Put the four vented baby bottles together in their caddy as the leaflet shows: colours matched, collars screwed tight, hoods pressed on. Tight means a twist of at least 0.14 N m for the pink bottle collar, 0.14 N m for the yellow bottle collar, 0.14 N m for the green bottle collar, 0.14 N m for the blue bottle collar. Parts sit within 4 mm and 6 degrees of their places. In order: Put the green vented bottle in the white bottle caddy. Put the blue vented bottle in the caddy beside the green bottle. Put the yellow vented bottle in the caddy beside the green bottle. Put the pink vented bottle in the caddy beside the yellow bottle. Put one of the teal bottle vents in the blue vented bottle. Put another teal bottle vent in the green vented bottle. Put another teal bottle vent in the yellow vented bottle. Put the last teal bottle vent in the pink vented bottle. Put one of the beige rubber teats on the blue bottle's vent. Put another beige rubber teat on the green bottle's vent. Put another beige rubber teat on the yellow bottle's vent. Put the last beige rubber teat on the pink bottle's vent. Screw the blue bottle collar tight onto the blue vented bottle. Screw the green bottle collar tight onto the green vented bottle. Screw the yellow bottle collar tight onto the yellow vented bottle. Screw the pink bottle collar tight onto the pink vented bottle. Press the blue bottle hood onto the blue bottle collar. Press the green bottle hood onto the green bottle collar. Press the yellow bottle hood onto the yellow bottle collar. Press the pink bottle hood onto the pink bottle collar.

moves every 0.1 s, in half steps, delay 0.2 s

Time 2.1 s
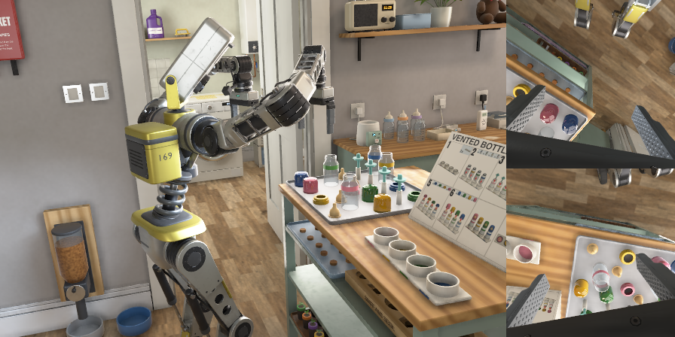C517 R543576592500600500438500578110e519546528 L488583651500600500438500578110e446532709

hold
R500494500 L500494500
R500480500e500482500 L500480500e500482500
R500464500e500464500 L500464500e500464500
R500454500e500454500 L500454500e500454500
R500452500e498454501 L500452500e500454500
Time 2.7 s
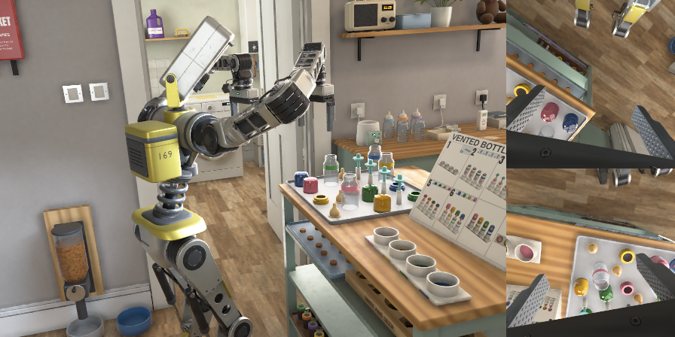C517 R543573592500600500438500578110e519544528 L488580651500600500438500578110e446531709

R500456500e500456500 L500456500e500456500
R500468500e501464498 L500468500e502460501
R500486500 L500484500
hold
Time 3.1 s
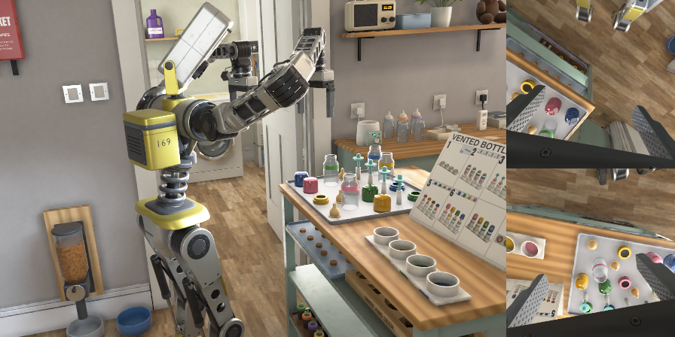C517 R543564592500600500438500578110e519534528 L488571651500600500438500578110e446521709

R500500500
hold
hold
L500500500
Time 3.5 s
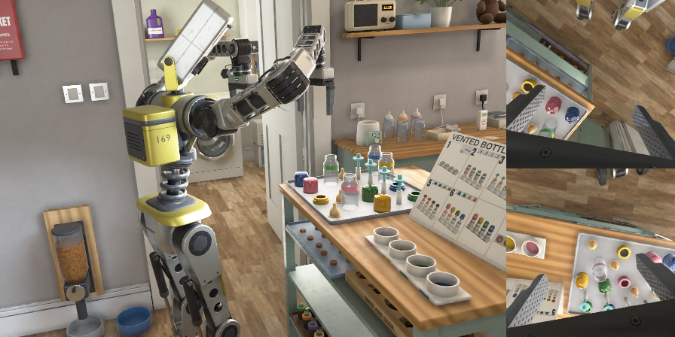C517 R543563592500600500438500578110e520532528 L488569651500600500438500578110e446518709

B500500497
B500500492
B500500485
B500500479
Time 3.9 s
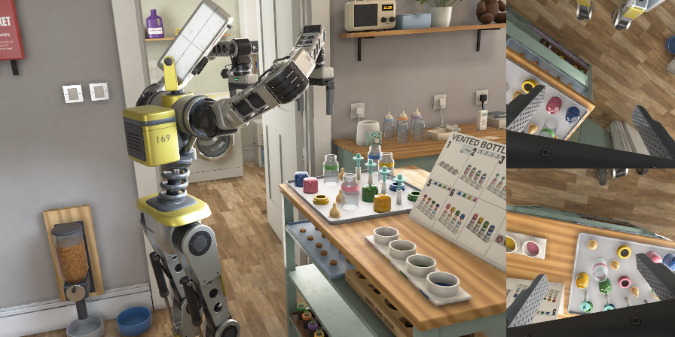C517 R543562591500600500438500579110e519532528 L489569650500600500438500579110e446518709

B500500473
R499500498 B500500467
B500500461
B500500455
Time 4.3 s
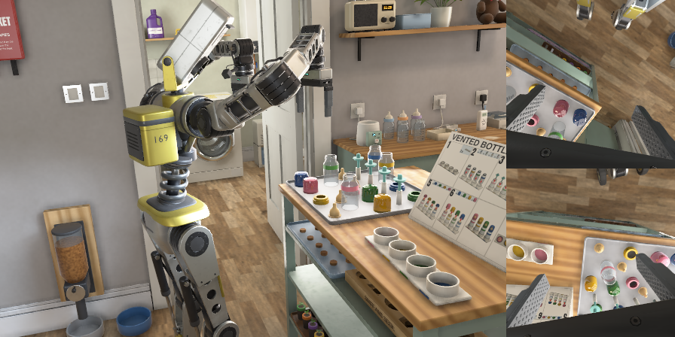C517 R541562583500600500444500583110e514532523 L491569646500600500444500583110e452518708

L501500498 B500500449
B500500444
B500500440
R499500498 B500500436
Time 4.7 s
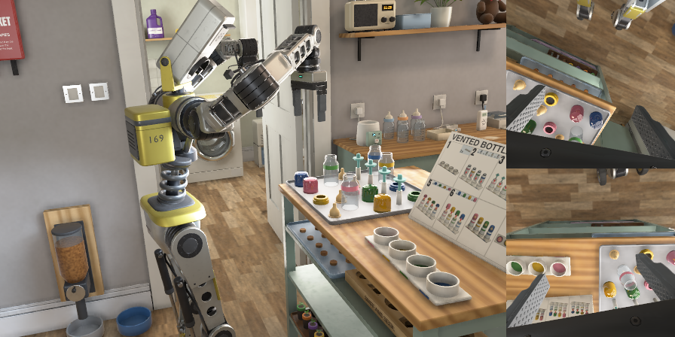C517 R535562568500600500456500590110e501532512 L495569637500600500456500590110e464518704

B500500432
B500500428
B500500424
B500500421
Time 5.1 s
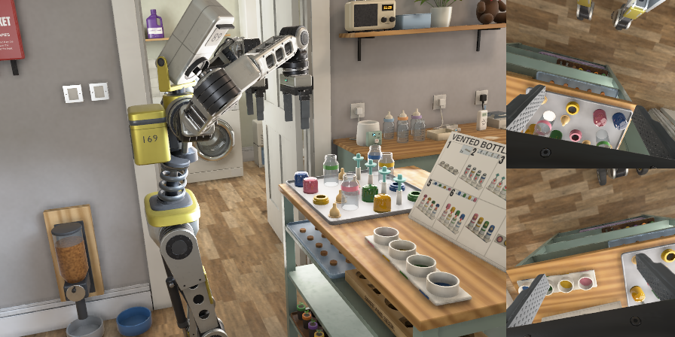C517 R526562550500600500472500596110e480532500 L498569625500600500472500596110e481518695

B500500419
B500500418
B500500417
B500500415
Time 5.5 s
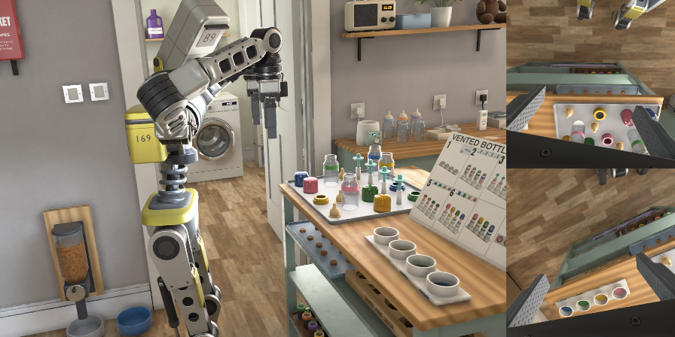C517 R508562529500600500495500600110e452532491 L499569609500600500495500600110e498518681

B500500414
B500500414
B500500415
B500500416
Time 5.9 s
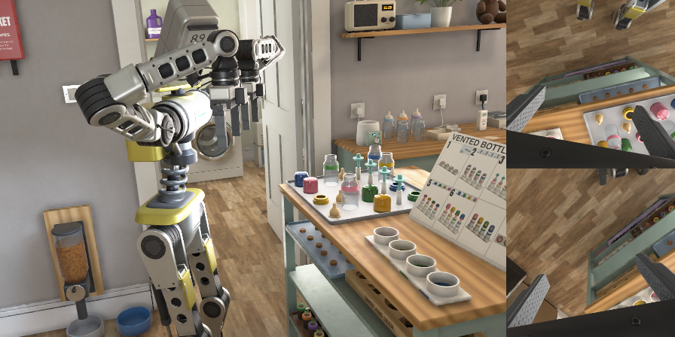C517 R481563510500600500524500597110e420532489 L494569589500600500524500597110e513518661

B500500418
B500500420
B500500422
B500500425
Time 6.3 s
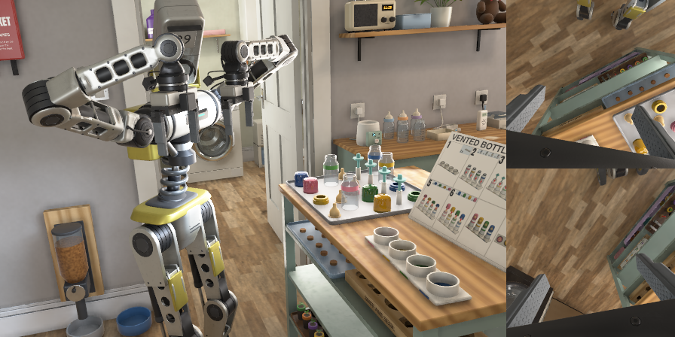C517 R453562500500600500548500588110e389532495 L486569573500600500548500588110e522518638

B500500428
B500500432
B500500436
B500500440
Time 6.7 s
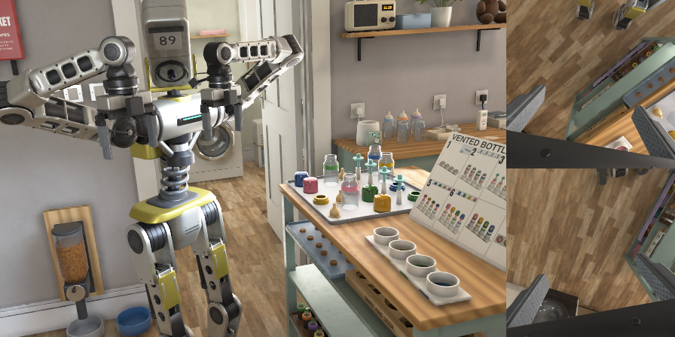C517 R427562498500600500566500575110e363532507 L475569562500600500566500575110e525518616

B500500445
B500500450
B500500456
R502500499 B500500461
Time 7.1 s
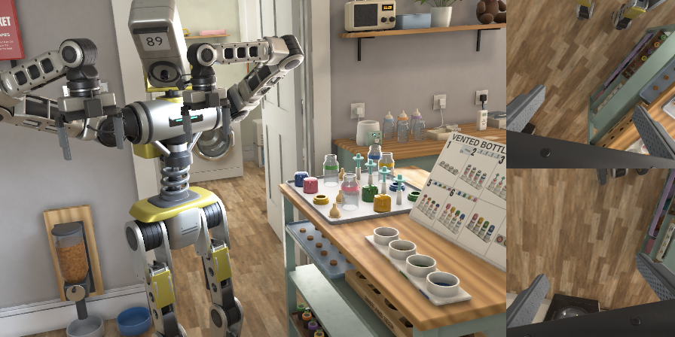C517 R407562500500600500578500562110e345532521 L465569554500600500578500562110e524518599

B500500467
B500500473
B500500480
L502500501 B500500486
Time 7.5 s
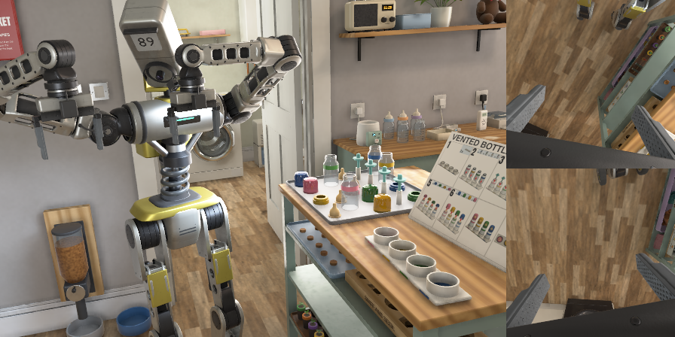C517 R394563503500600500585500553110e334532532 L458569551500600500585500553110e521518587

R502500499 B500500492
hold
hold
hold
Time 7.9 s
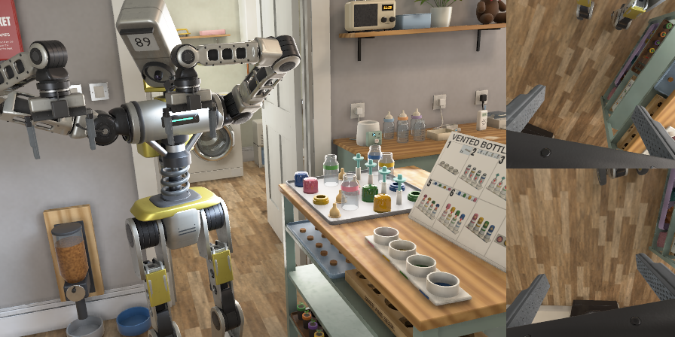C517 R390563504500600500587500550110e331532536 L456569550500600500587500550110e520518583

hold
B502500500
B510500499
B523500498
B535500497
B546500496
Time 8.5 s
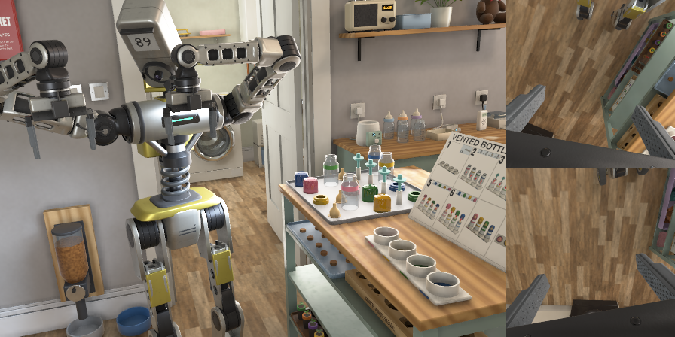C517 R391562503500600500587500550110e331532535 L457569549500600500587500550110e521518582

B554500495
B560500495
B564499495
B565499494
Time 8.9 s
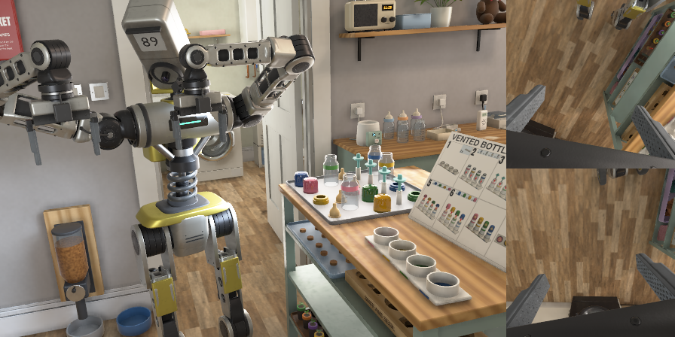C517 R399562487500600500587500549110e340532520 L466569532500600500587500549110e530518565

B562500494
B557500495
B551500496
B542500496
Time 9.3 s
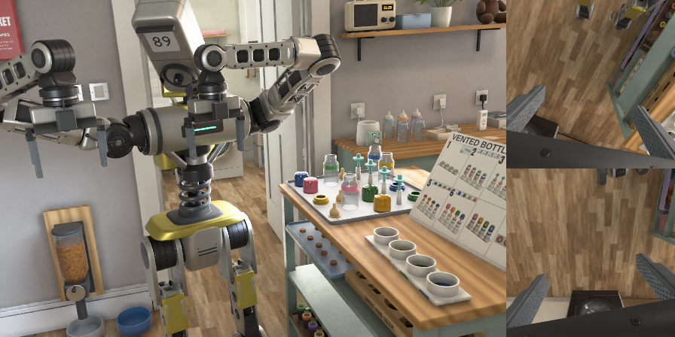C517 R411563463500600500588500548110e352532498 L478569507500600500588500548110e543518539

B531500497
B519500498
B508500501
B502500508
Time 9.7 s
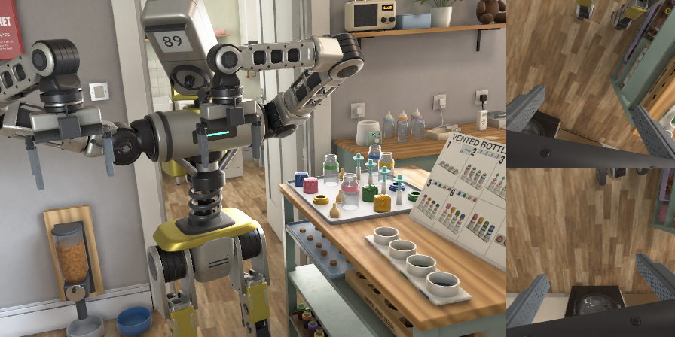C517 R418563448500600500588500547110e360532482 L486570491500600500588500547110e551518521

B503500520
R502500499 B507500534
B511500547
B514500557
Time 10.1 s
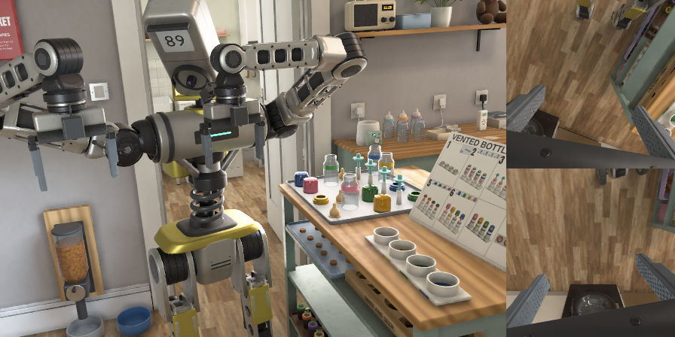C517 R422562444500600500587500549110e363532477 L488569489500600500587500549110e553518521

R502500499 L502500501 B516501565
B517501571
B517501574
B517501575
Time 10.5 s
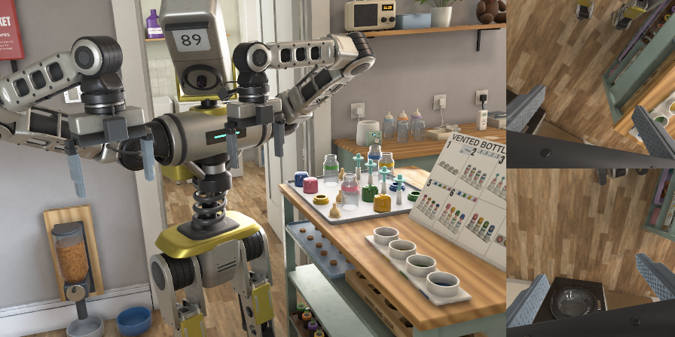C517 R444563434500600500578500562110e380531458 L502569489500600500578500562110e560518532

B516501573
B515501568
B514501561
B512501551
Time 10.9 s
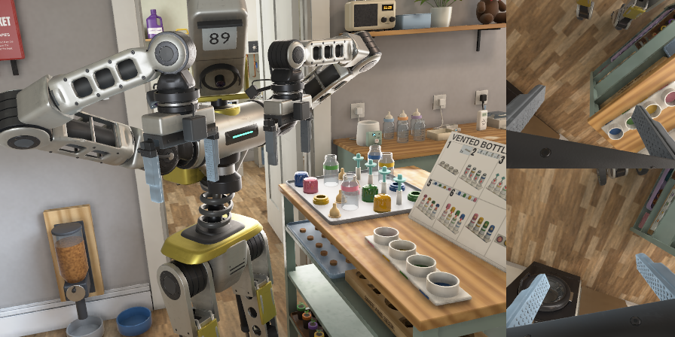C517 R475563427500600500562500578110e407531436 L520569494500600500562500578110e567518549

B509501540
B506500528
B503500515
R496500499 L498500499
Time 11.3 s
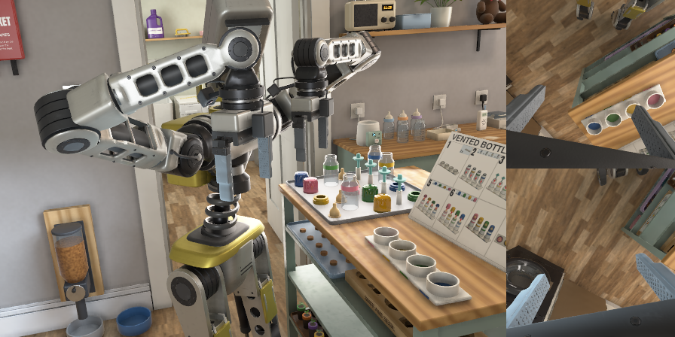C517 R498563427500600500549500587110e430531424 L532569500500600500549500587110e569518561

hold
hold
hold
L503498503500498500466
